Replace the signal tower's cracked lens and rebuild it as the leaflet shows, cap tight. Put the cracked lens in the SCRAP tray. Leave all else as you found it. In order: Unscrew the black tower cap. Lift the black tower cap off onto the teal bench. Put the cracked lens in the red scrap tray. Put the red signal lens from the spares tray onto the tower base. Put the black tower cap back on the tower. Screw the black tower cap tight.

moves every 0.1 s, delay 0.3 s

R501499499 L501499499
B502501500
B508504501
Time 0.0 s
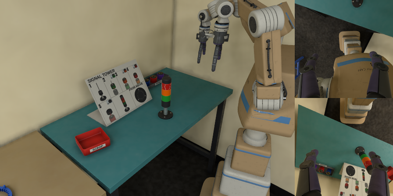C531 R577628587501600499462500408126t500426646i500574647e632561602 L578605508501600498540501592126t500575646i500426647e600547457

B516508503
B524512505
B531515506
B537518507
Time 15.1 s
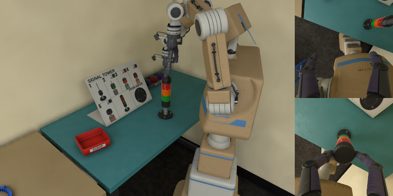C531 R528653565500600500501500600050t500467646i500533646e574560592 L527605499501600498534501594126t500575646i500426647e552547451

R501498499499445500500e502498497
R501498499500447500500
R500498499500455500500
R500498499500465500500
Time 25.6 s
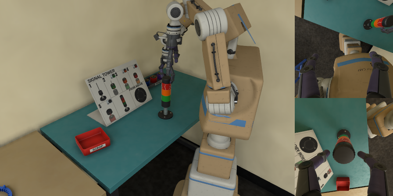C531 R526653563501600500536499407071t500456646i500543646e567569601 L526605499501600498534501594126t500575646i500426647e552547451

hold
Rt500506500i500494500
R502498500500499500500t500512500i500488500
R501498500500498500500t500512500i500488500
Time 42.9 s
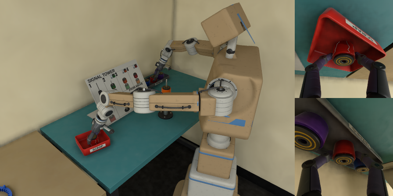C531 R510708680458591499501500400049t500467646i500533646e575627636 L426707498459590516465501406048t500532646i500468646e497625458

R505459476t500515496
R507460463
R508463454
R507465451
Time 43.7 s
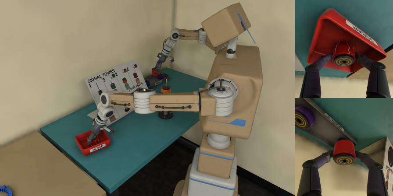C531 R513680657457590501500501400048t500468646i500533646e598613647 L426707498458589516465501406048t500532646i500468646e497626458

R505469452e495481496
R505471450499498499500e493475494
R506471449499497499500e492469491
R507469448499497499500e491464488
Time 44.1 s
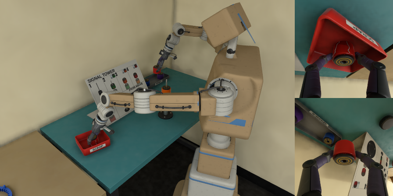C531 R515668638457590500501501400048t500468646i500533646e600607647 L426707498458589516465501406048t500532646i500468646e497626458

R508468449499498499500e491463485
R508467449499498499500e491461482
R509469450499498499500e490464480
R508471449499497499500e488469480
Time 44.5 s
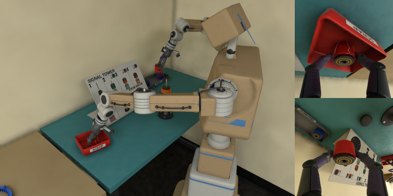C531 R518656618456590499504501400048t500468646i500533646e598593642 L426707498458589516465501406048t500532646i500468646e497626458

R508475446e484472478
R508478444499498499500e481474475
R507483444499497499500e480477473
R507489442e478479470
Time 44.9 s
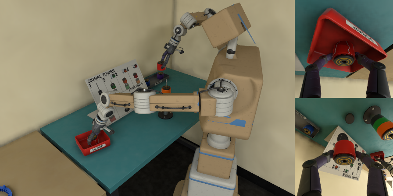C531 R521644597457590498507501400048t500468646i500533646e594579634 L426707498458589516465501406048t500532646i500468646e497626458

R507493444499498499500e477481468
R507496449499498500500e480484469
R507500459499498500500
R505508476
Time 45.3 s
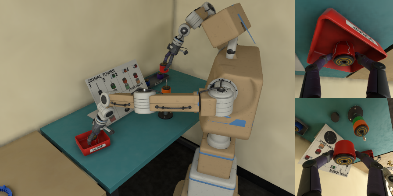C531 R524639574457590496510501400048t500468646i500533646e585569622 L426707498458589516465501407048t500532646i500468646e497626458

R503510488
hold
R502501500500499500500
R502499500
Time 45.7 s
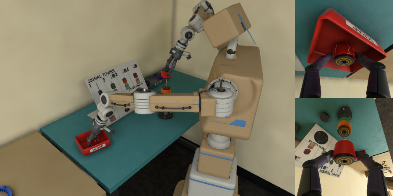C531 R525642562458590495511500401048t500468646i500533646e580567614 L426707498458589517465501407048t500532646i500468646e497626458

hold
hold
R501499500
R500500501
R500500502
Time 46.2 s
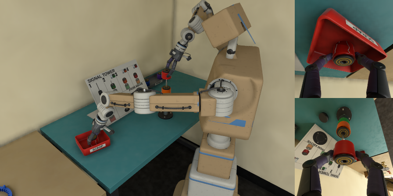C531 R526642562458590495512500401048t500468646i500533646e580567614 L426707498458589516465501407048t500532646i500468646e497626458

hold
hold
hold
R503503500 L503501498500498500500t500491498i500512498
R504508501 L503501498500497500500t500499500i500501500
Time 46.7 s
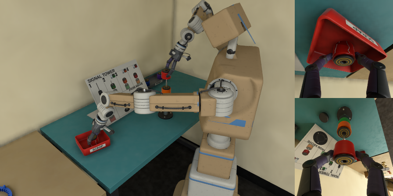C531 R525643563458590495512500401048t500468646i500533646e580567615 L426707498458589516465501407048t500532646i500468646e497626458

R504512501 L503501498500497500500t500502500i500498500
R503513500 L503501499500497500500t500504500i500497500
R502512499 Lt500510500i500492500
R502510498 L502496498500498500500t500516500i500484500
R502506498 L503490498t500512500i500488500
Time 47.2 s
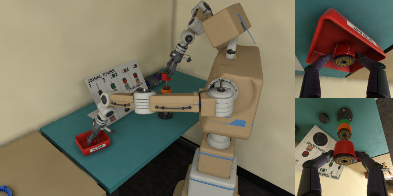C531 R526647564458590495512500401048t500468646i500533646e578569615 L426708498458589515468501405052t500534646i500465646e498626459

L503483499500501500500
L502473499t500501500
L502466499
L502462499500501500500e500475500
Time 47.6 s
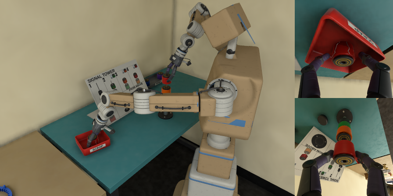C531 R526651563458590495512500401048t500468646i500533646e576571615 L426706498457589514470501405079t500548646i500453646e497624457

Re500501501 L502461499500502500500e501475502
L501460499500502500500
L503466498499502499500
L502468499
